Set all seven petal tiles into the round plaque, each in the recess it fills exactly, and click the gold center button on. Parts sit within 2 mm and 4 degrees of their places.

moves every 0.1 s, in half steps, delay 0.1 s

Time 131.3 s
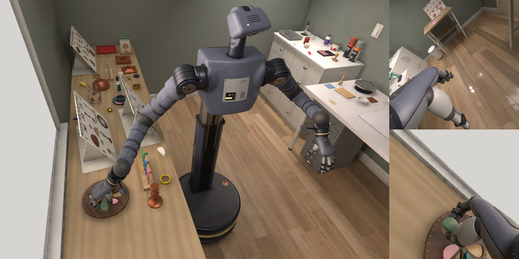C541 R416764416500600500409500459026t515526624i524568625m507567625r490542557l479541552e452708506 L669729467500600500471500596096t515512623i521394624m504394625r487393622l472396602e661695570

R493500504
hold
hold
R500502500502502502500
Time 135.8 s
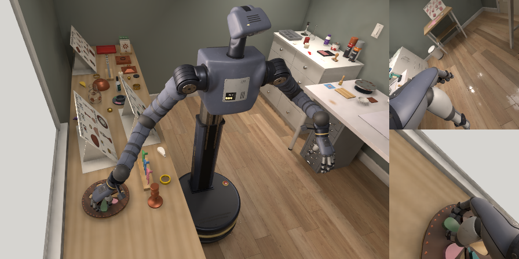C541 R414774419500600502407500463026t515526625i524568626m507567625r490542557l479541552e455711506 L669729467500600500471500596096t515512623i521394624m504394625r487393622l472396602e661695570

R500500500496500499500
R502500500496500499500
R502500500496500499500
R500500500496500499500
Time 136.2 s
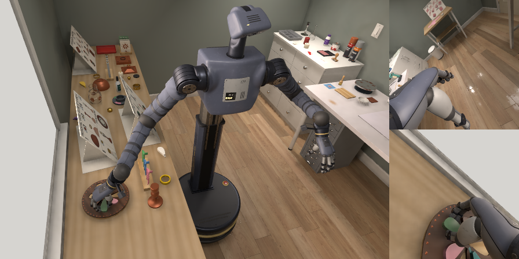C541 R414774419500600498407499463026t515526625i524568626m507567625r490542557l479541552e455711507 L669729467500600500471500596096t515512623i521394624m504394625r487393622l472396602e661695570

hold
R500500500498500500500
hold
hold
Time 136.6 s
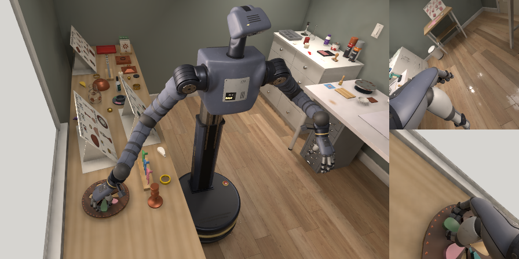C541 R414774419500600496407499463026t515526625i524568626m507567625r490542557l479541552e455711508 L669729467500600500471500596096t515512623i521394624m504394625r487393622l472396602e661695570

Rt501506498m500497499
Rt500502500i500499500m500499500
Rt500499500i500501500m500501500
Rt500498500i500502500m500502500
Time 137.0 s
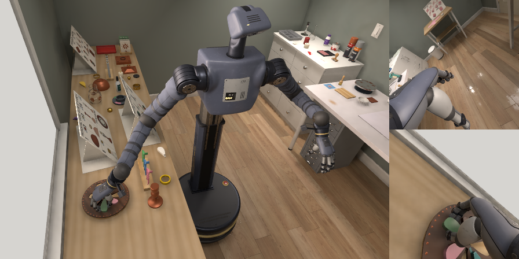C541 R414774419500600496407499463027t515525625i524568626m507567625r490542557l479541552e455711508 L669729467500600500471500596096t515512623i521394624m504394625r487393622l472396602e661695570

Rt500497500i500504500m500503500
Rt500496500i500505500m500504500
Rt500496500m500504500r500499504l500499503
hold
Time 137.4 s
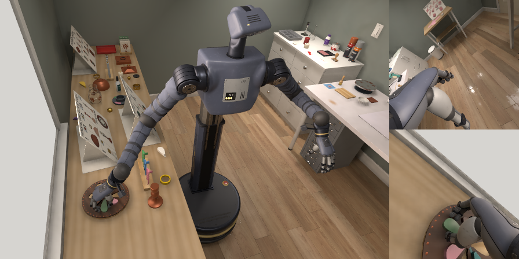C541 R414774419500600496407499463035t515522625i524573626m507571625r490542557l479541552e455711508 L670729467500600500471500596096t515512623i521394624m504394625r487393622l472396602e661695570

hold
Rr500500502l500500502
Rr500500502
Rr500500502l500500502
Rt500501500r500500502
Rr500500502l500500502
Rr500500502
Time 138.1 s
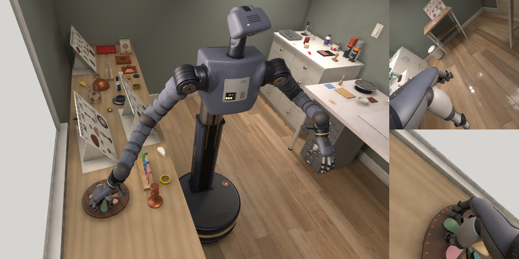C541 R414774419500600496407499463038t515520625i524574626m507573625r490541564l478540558e455711508 L669729467500600500471500596096t515512623i521394624m504394625r487393622l472396602e661695570

R500498500t500497499i499503499m500504500
R500490500t500496499r500499501l501499501
R500478500t500496500i500503500l501499501e489490504
R505458495
R514446489
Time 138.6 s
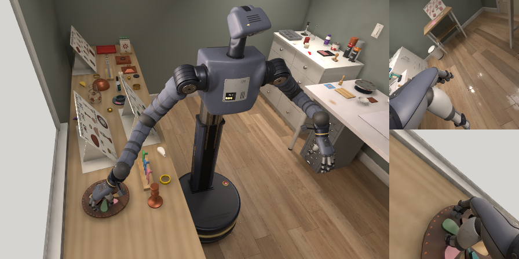C541 R414771419500600496407499463045t514517624i523577625m507577625r490540566l479539559e454710508 L669729467500600500471500596096t515512623i521394624m504394625r487393622l472396602e661695570

R538452478502494500500
R565468466502490500500
R575480456502488500500
R576488452502488500500
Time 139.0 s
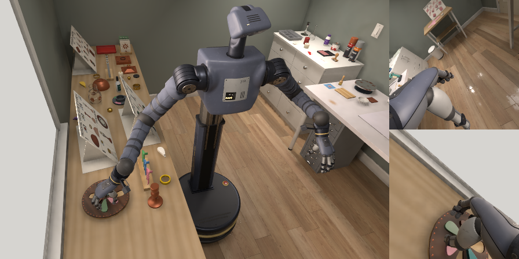C541 R422762415500600497408499460046t514516624i524577625m507577625r490540566l479539559e454710507 L669729467500600500471500596096t515512623i521394624m504394625r487393622l472396602e661695570

R578490453502488502500e510510461
R579488457502488502500
R582484461502488500500
R586484462502490498500
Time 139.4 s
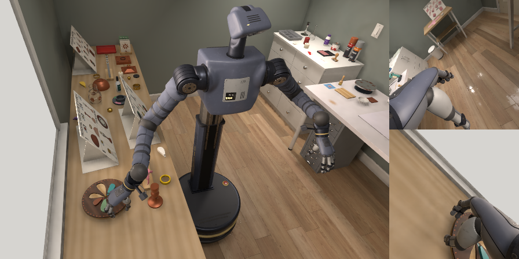C541 R439759405499600499413499452046t514516624i524577625m507577625r490540566l479539559e457713499 L669729467500600500471500596096t515512623i521394624m504394625r487393622l472396602e661695570

R587486468502490500500
R587486474502488500500
R586486482500486500500
R587486488500486500500e523510481
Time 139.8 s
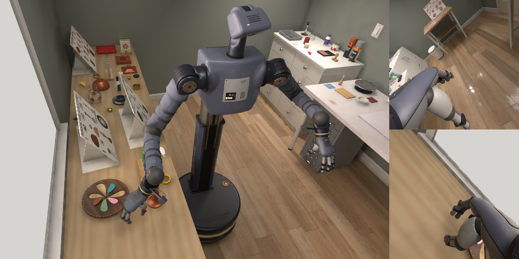C541 R458755397500600500417500444046t514516624i524577625m507577625r490540566l479539559e463716491 L670729467500600500471500596096t515512623i521394624m504394625r487393622l472396602e661695570

R587490494500488500500
R585492497500488498500
R590492500502488498500
R594490501500488500500
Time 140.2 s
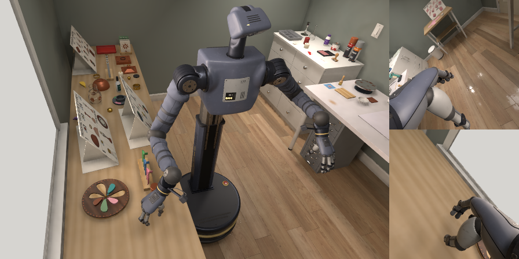C541 R475753396499600500422499437046t514516624i524577625m507577625r490540566l479539559e470718487 L669729467500600500471500596096t515512623i521394624m504394625r487393622l472396602e661695570

R593488503500488500500e536508485
R591486504500488500500
R588486502500488500500
R588484500502488498500
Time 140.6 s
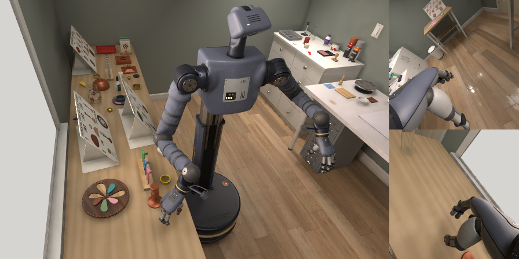C541 R498750396499600500429499430046t514516624i524577625m507577625r490540566l479539559e478721484 L670729467500600500471500596096t515512623i521394624m504394625r487393622l472396602e661695570

R584486499500488498500
R577490498500490500500e536504478
R564494501500492500500
R549494502500492500500
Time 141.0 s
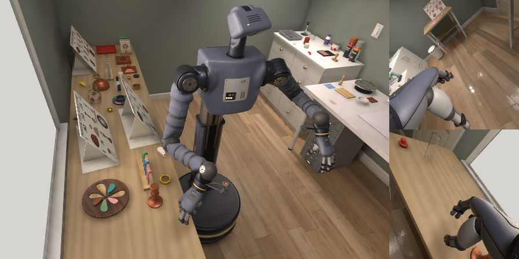C541 R514748397500600500435500424046t514516624i524577625m507577625r490540566l479539559e488722479 L670729467500600500471500596096t515512623i521394624m504394625r487393622l472396602e661695570

R533494501
R518496500
R508500500
hold
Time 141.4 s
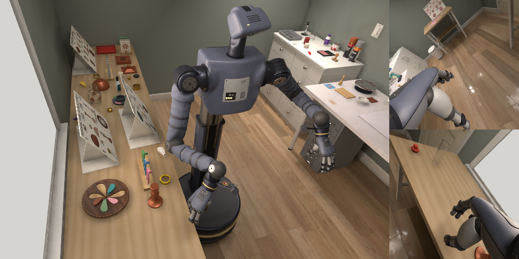C541 R525746397499600500438499422046t514516624i524577625m507577625r490540566l479539559e492722477 L670729467500600500471500596096t515512623i521394624m504394625r487393622l472396602e661695570

hold
hold
R500500500500498500500 B498500500
B495500500
B490500500
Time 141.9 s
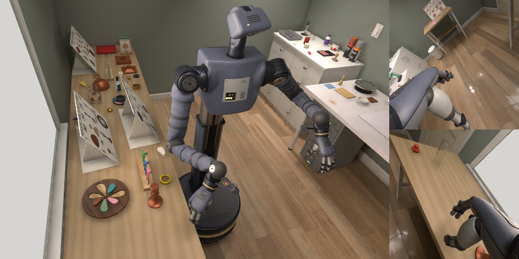C541 R525746397500600500438500421046t514516624i524577625m507577625r490540566l479539559e492722478 L669729467500600500471500596096t515512623i521394624m504394625r487393622l472396602e661695570

B486500500
B481500500
R498498502 B477500500
B474500500
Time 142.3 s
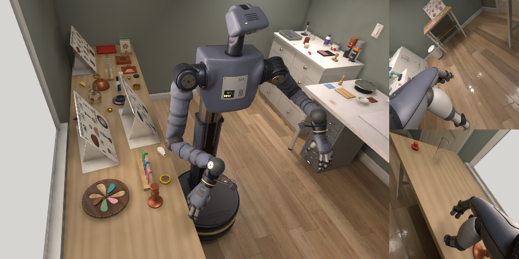C541 R523746402500600500439500421046t514516624i524577625m507577625r490540566l479539559e490722483 L668729473500600500471500596096t515512623i521394624m504394625r487393622l472396602e659695576

B470500500
B466500500
B462500500
B459500500
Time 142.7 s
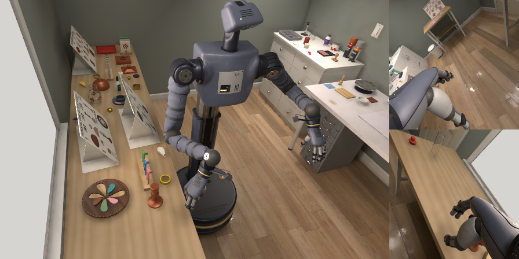C541 R519746415500600500439500421046t514516624i524577625m507577625r490540566l479539559e487722496 L664729486500600500471500596096t515512623i521394624m504394625r487393622l472396602e656695588

B455500500
B452500500
B449500500
B446500500
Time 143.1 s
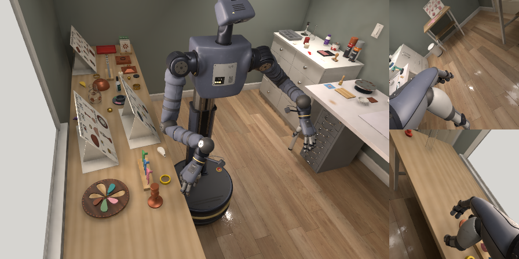C541 R514746434500600500439500421046t514516624i524577625m507577625r490540566l479539559e481722515 L658729504500600500471500596096t515512623i521394624m504394625r487393622l472396602e650695607

B443500500
B440500499
B438500499
B436500500
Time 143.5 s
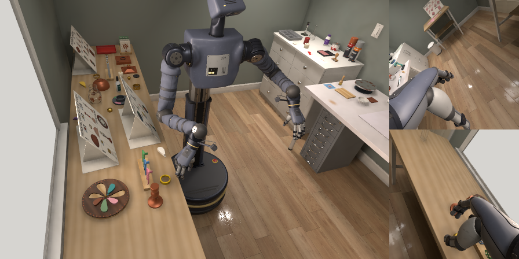C541 R506746458500600500438500421046t514516624i524577625m507577625r490540566l479539559e473722538 L651729528500600500471500596096t515512623i521394624m504394625r487393622l472396602e643695631

B433500500
B431500500
B430500500
B429500500
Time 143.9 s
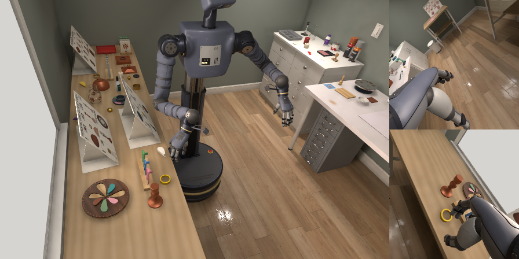C541 R498746486500600500438500421046t514516624i524577625m507577625r490540566l479539559e465722567 L642729556500600500471500596096t515512623i521394624m504394625r487393622l472396602e634695659

B428500500
B427500500
B426500500
B426500500
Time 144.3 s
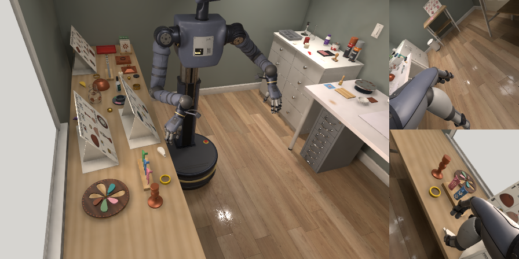C541 R488746516500600500438500421046t514516624i524577625m507577625r490540566l479539559e456722597 L633729587500600500471500596096t515512623i521394624m504394625r487393622l472396602e625695689

B425500500
B425500500
B426500500
B426500500
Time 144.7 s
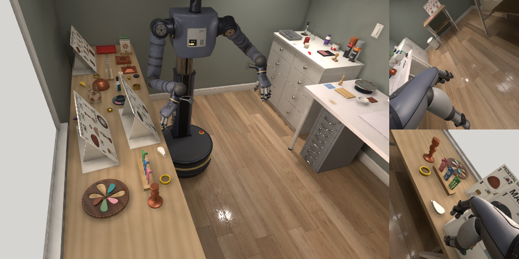C541 R479746548500600500438500421046t514516624i524577625m507577625r490540566l479539559e446722629 L623729619500600500471500596096t515512623i521394624m504394625r487393622l472396602e615695721

B427500500
B428500500
B429500499
B430500499
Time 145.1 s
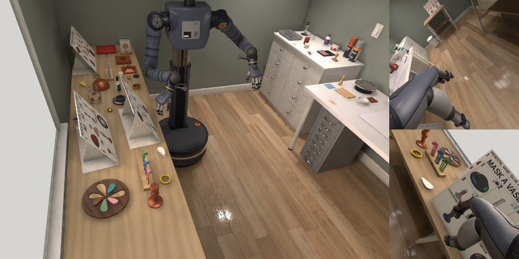C541 R469746579500600500438499421046t514516624i524577625m507577625r490540566l479539559e437722660 L614729650500600500471500596096t515512623i521394624m504394625r487393622l472396602e606695752

B432500500
R500500500 B434500500
B436500500
B438500500
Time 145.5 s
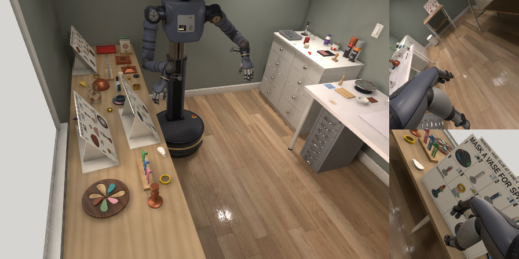C541 R460746608500600500438499421046t514516624i524577625m507577625r490540566l479539559e428722689 L605729679500600500471500596096t515512623i521394624m504394625r487393622l472396602e597695781

B440500500
B443500500
B446500500
B449500500
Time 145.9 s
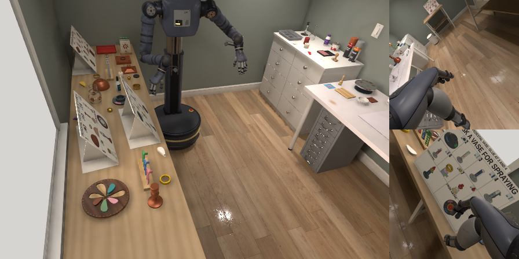C541 R452746634500600500438499421046t514516624i524577625m507577625r490540566l479539559e420722714 L597729704500600500471500596096t515512623i521394624m504394625r487393622l472396602e589695806

B452500500
B455500500
B459500500
B463500500
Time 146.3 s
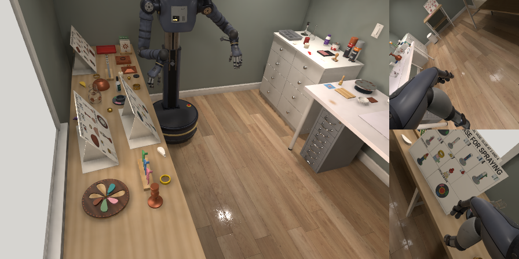C541 R446746654500600500438499421046t514516624i524577625m507577625r490540566l479539559e414722735 L591729725500600500471500596096t515512623i521394624m504394625r487393622l472396602e583695827

B466500500
B469500500
B474500500
B478500500
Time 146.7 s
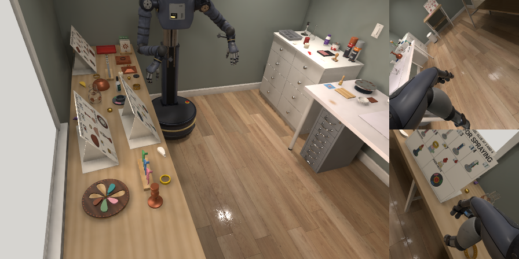C541 R442746669500600500438499421046t514516624i524577625m507577625r490540566l479539559e409722750 L587729739500600500471500596096t515512623i521394624m504394625r487393622l472396602e579695842

B482500500
B486500500
B490500500
B494500500
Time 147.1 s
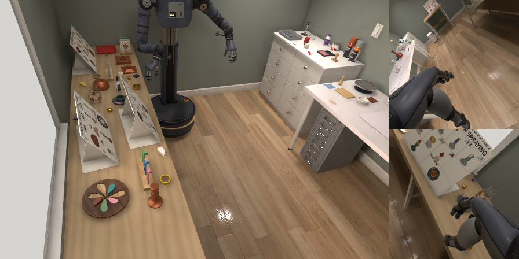C541 R439746677500600500438499421046t514516624i524577625m507577625r490540566l479539559e407722758 L584729747500600500471500596096t515512623i521394624m504394625r487393622l472396602e576695849

hold
hold
R491498498
R480494500
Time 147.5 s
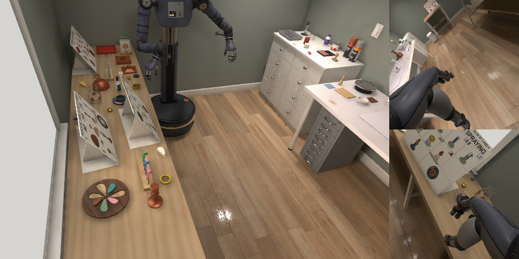C541 R439746678500600500438499421046t514516624i524577625m507577625r490540566l479539559e407722759 L584729749500600500471500596096t515512623i521394624m504394625r487393622l472396602e576695851

R458490506
R439486511
R423480512
R414478509
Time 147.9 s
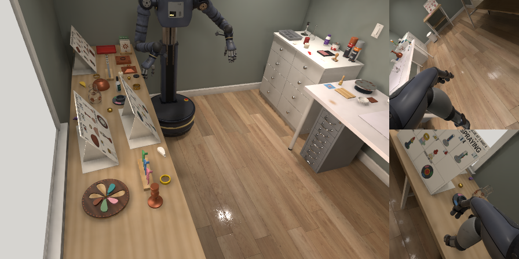C541 R431744679500600500438499421046t514516624i524577625m507577625r490540566l479539559e401722761 L584729749500600500471500596096t515512623i521394624m504394625r487393622l472396602e576695851

R407476507e437486519
R406476507
R405478513
R406482519502502500500
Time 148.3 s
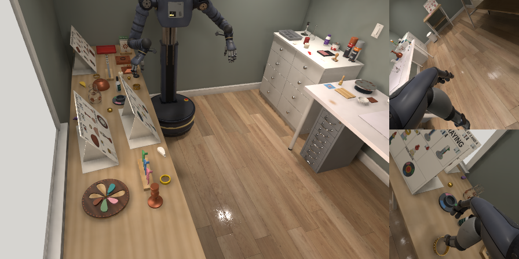C541 R411739681500600500438500421046t514516624i524577625m507577625r490540566l479539559e387719766 L584729748500600500471500596096t515512623i521394624m504394625r487393622l472396602e576695851

R409482517
R410482510e445474530
R406484511
R405486513
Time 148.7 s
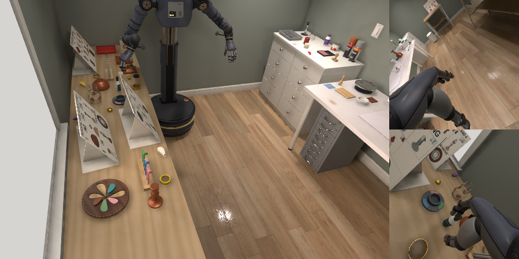C541 R390735684500600500438500422046t514516624i524577625m507577625r490540566l479539559e375714774 L584729749500600500471500596096t515512623i521394624m504394625r487393622l472396602e576695851

R404490511
R406494509
R407500507500502500500
R407502507
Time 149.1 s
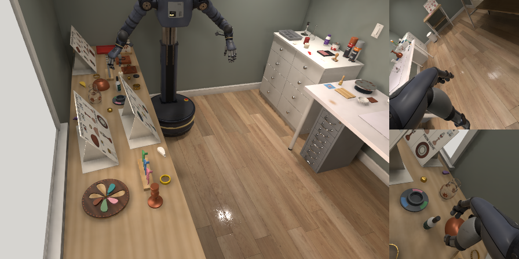C541 R369733687500600501438501422046t514516624i524577625m507577625r490540566l479539559e367709781 L584729749500600500471500596096t515512623i521394624m504394625r487393622l472396602e576695851

R408504509e474478524
R406504509
R404504510498502500500
R404504511
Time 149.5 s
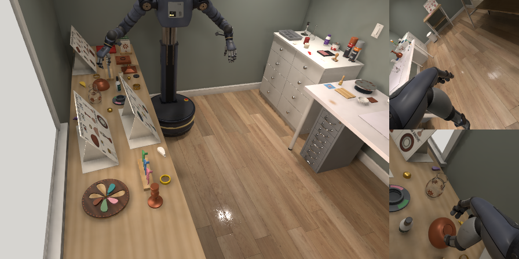C541 R349733688501600501437501422046t514516624i524577625m507577625r490540566l479539559e361704786 L584729749500600500471500596096t515512623i521394624m504394625r487393622l472396602e576695851

R406502509500502502500
R407502507
R407512507
R407526507
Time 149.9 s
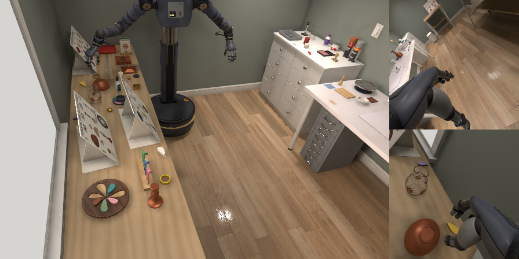C541 R328734690501600501436501423046t514516624i524577625m507577625r490540566l479539559e357700787 L584729749500600500471500596096t515512623i521394624m504394625r487393622l472396602e576695851

R416542507498502500500
R428552507e491492487
R440568506
R451578508500500502500
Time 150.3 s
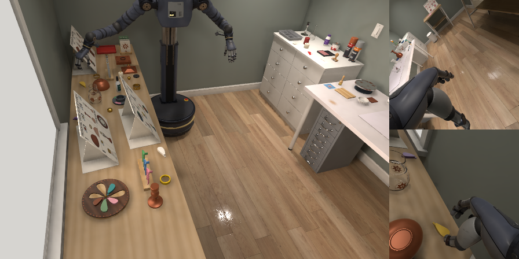C541 R309743692501600500436501423046t514516624i524577625m507577625r490540566l479539559e354698785 L584729749500600500471500596096t515512623i521394624m504394625r487393622l472396602e576695851

R461580508
R471576506
R478564504
R482550504
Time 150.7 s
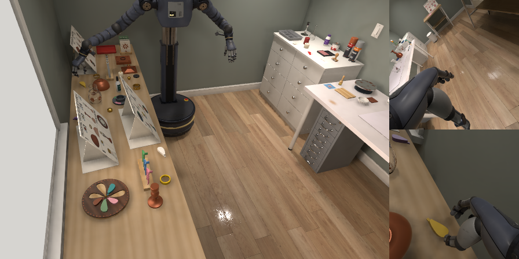C541 R299760693501600501436501423046t514516624i524577625m507577625r490540566l479539559e355699780 L584729749500600500471500596096t515512623i521394624m504394625r487393622l472396602e576695851

R488532502
R490516502
R494506501
hold
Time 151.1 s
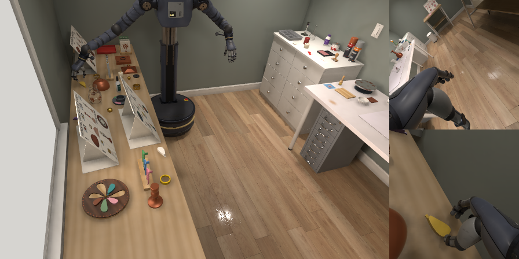C541 R296767694500600500436501423046t514516624i524577625m507577625r490540566l479539559e356699776 L584729749500600500471500596096t515512623i521394624m504394625r487393622l472396602e576695851

hold
R504506499
R508512500500502500500
R510518500
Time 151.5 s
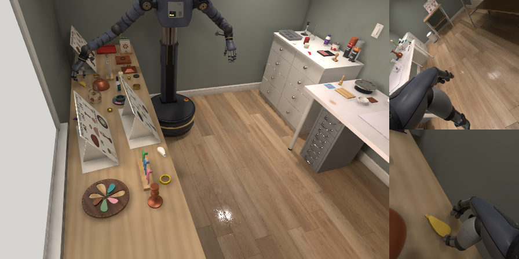C541 R296768694500600500436500423046t514516624i524577625m507577625r490540566l479539559e356700775 L584729749500600500471500596096t515512623i521394624m504394625r487393622l472396602e576695851

R512522498
R510524498500502500500
R506526499
R502524502
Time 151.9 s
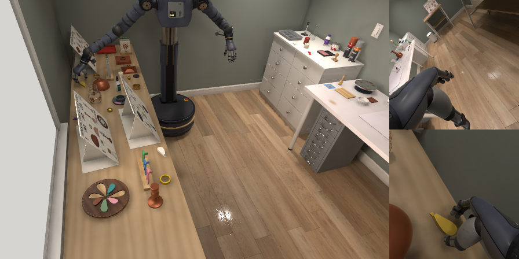C541 R299773694500600500435500424046t514516624i524577625m507577625r490540566l479539559e358702774 L584729749500600500471500596096t515512623i521394624m504394625r487393622l472396602e576695851

R500520502
R500514500
R500510502
hold
